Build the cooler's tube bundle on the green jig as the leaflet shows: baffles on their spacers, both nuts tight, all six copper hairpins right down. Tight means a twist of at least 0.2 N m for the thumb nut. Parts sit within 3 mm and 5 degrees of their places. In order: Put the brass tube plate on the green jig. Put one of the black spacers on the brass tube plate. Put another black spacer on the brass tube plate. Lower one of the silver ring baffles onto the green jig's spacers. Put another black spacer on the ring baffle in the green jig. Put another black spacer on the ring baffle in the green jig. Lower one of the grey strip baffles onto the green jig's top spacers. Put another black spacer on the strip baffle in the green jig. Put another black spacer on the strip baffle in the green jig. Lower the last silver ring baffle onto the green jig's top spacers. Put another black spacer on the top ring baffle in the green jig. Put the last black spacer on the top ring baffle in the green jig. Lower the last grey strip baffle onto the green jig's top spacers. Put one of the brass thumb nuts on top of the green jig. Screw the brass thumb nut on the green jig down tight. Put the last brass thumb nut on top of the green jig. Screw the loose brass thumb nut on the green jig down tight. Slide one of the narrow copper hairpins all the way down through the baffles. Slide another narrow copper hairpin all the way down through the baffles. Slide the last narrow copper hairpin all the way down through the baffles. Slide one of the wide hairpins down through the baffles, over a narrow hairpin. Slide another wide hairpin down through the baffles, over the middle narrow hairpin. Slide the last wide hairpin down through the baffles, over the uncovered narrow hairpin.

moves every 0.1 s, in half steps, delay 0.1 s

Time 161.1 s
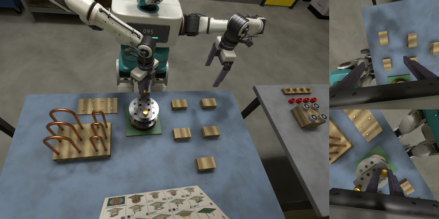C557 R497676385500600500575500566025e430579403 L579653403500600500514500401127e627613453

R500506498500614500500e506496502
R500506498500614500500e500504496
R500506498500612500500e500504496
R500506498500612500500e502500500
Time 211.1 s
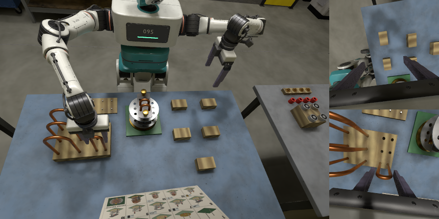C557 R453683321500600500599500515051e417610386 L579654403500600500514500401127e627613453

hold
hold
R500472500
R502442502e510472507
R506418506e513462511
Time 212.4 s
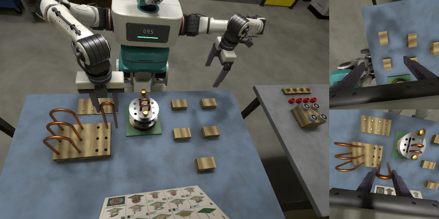C557 R469640341500600499599500515051e422586398 L579654403500600500514500401127e628613453

R562432579
R564440583e528460530
R568450585e532462532
R572472587e528470528
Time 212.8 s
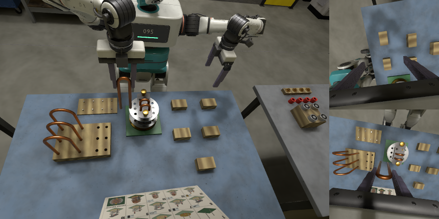C557 R483626358500600500599500515051e428577404 L579654403500600500514500401127e628613453

R568500585e520478522
R555542570e507490511
R539572549
R520578526502502500500
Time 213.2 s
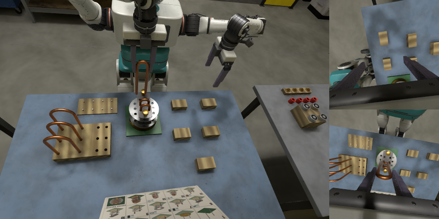C557 R497630375499600499599501515051e430575407 L579654403500600500514500401127e628613453

R507564509
R502536502
hold
hold
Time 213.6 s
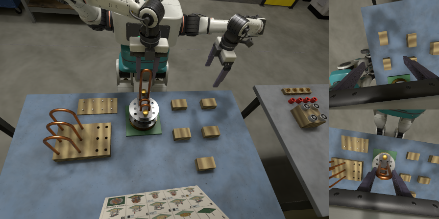C557 R499641377499600500599501514051e429577405 L579654403500600500514500401127e628613453

hold
R500510500
R500524502500498498500
R498532500e494504496
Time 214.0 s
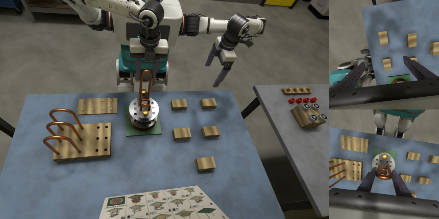C557 R499643378500600500599500514051e428578404 L579654403500600500514500401127e628613453

R498536500
R500554500
R500572500
R500580500e503520482
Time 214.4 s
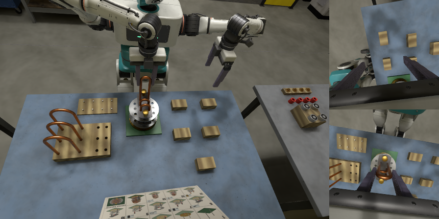C557 R499655377500600500599500515051e428580401 L579654403500600500514500401127e628613453

R500580500e505518482
R500576502e507520480
R500570502e507522482
R500554500e507518486
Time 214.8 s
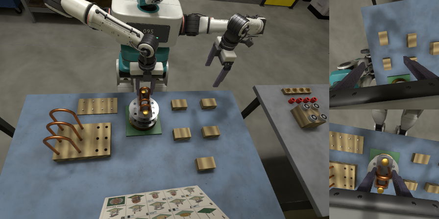C557 R499672378500600500599500515051e429585397 L579654403500600500514500401127e628613453

R500538500e507512490
R500530500
R500528500500500500511
R500516500
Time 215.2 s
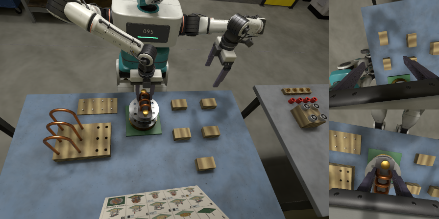C557 R499680378500600500599500515051e430587395 L579654403500600500514500401127e628613453

hold
hold
hold
hold
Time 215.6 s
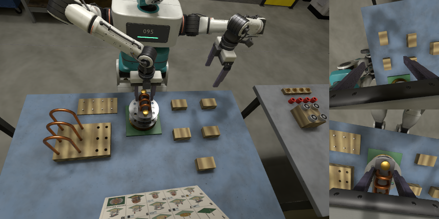C557 R499681378500600500599500515062e430588395 L579654403500600500514500401127e628613453

hold
hold
hold
R500472500
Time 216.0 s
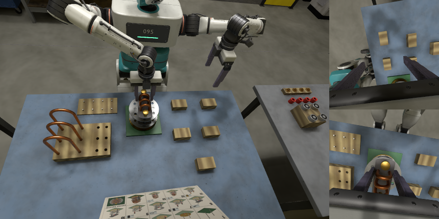C557 R499681378500600500599500515062e430588395 L579654403500600500514500401127e628613453

R496444498
R484428493
R465428485e464478523
R432440473e442484524
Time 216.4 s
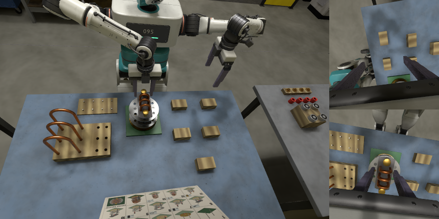C557 R495667376500600500599500515062e425584399 L579654403500600500514500401127e628613453

R404456465500500502540e422498520
R391472458500502502540e416510520
R387484456502502500540e418516520
R387490456502500502540e422520520
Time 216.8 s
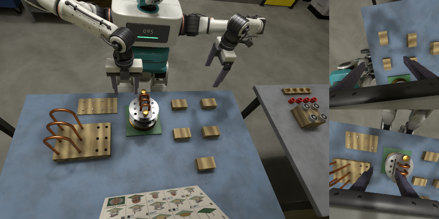C557 R472659367501600500599499514094e407585404 L579654403500600500514500401127e628613453

R387494458500500502500e430524521
R387498456e436526523
R387500456e442528522
R387502456e448528520
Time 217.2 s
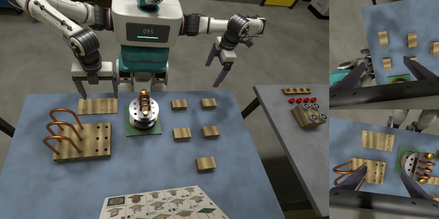C557 R447659358501600500599499514112e392591409 L579654403500600500514500401127e628613453

R387506456e457528519
R389506456e461534513
R395508458e466540505
R414508466
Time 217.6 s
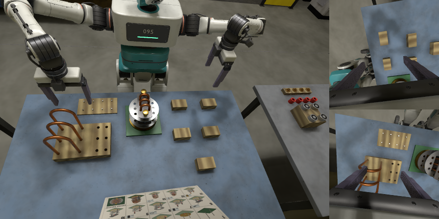C557 R423660349501600501599499514112e383599412 L579654403500600500514500401127e628613453

R438506475
R469502488
R490500495
hold
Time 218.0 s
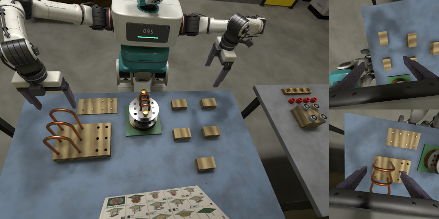C557 R414661346500600500599499514112e381601412 L579654403500600500514500401127e628613453

hold
R502524500
R502550500
R500564500
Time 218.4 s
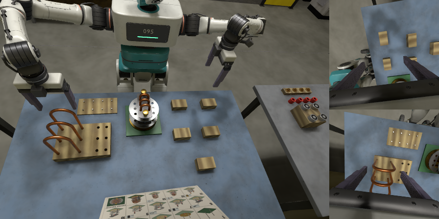C557 R415666346500600500599500514112e380603412 L579654403500600500514500401127e628613453

R498564498
R500564500498500500500e486534497
R500564500e488532497
R500556500
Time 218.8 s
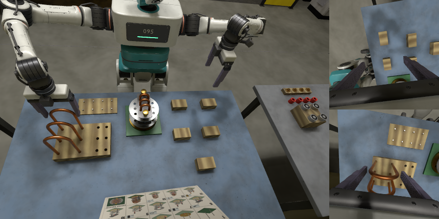C557 R414680345500600500599500514112e378610411 L579654403500600500514500401127e628613453

R502542500
R500522500
hold
hold
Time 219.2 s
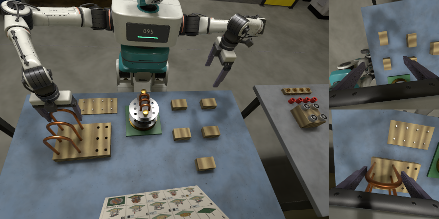C557 R415686345500600500599500514112e377612410 L579654403500600500514500401127e628613453

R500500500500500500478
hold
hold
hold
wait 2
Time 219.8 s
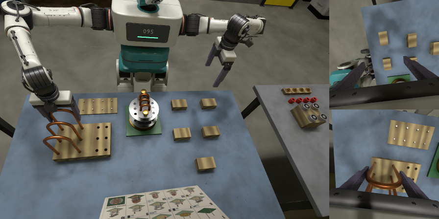C557 R415686345500600500599500514101e377612410 L579654403500600500514500401127e628613453

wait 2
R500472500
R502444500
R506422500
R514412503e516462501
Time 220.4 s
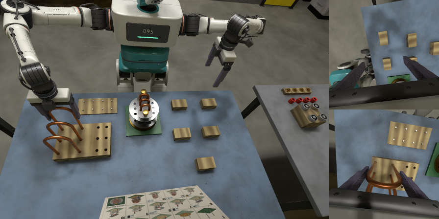C557 R415678345500600499599500514103e378609411 L579654403500600500514500401127e628613453

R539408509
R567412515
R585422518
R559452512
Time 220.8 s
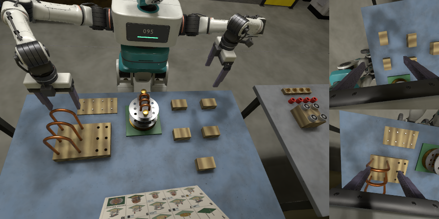C557 R425659348500600499599500514090e385600409 L579654403500600500514500401127e628613453

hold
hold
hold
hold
